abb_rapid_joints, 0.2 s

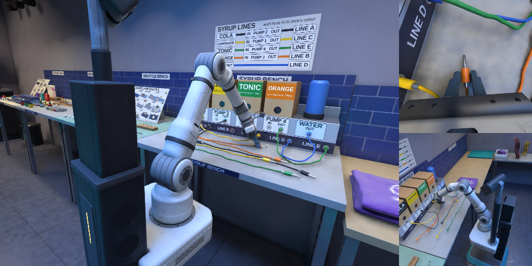R joints -7 26 100 -38 50 94, 635 -36 16, 22 -45 -87, -89 -45 1, 22. Torso joints 331. Base. Camera -331 -458 348, 72 64 -27, 67 -74 4
MoveAbsJ [-7.0,25.7,100.1,-38.1,50.2,94.0], vmax, fine, tool0;
g_MoveTo 22.5;
Set_torso [330.9];
Set_base [0.0,0.0,0.0];

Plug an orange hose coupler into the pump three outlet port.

MoveAbsJ [-7.0,25.6,100.2,-38.1,50.2,94.1], vmax, fine, tool0;
g_MoveTo 0.5;
Set_base [-0.1,0.0,0.0];
